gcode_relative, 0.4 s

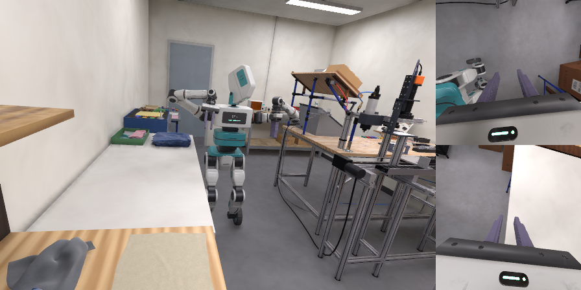R 379 -244 1121, 49 -9 -87, -2 -100 9, 32. L 378 256 1084, 14 -1 -99, 99 0 14, 50. Base. Camera 1890 -458 1455, -94 18 -29, 16 98 9

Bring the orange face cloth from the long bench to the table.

M100 (base) 46.9 0.0 0.0
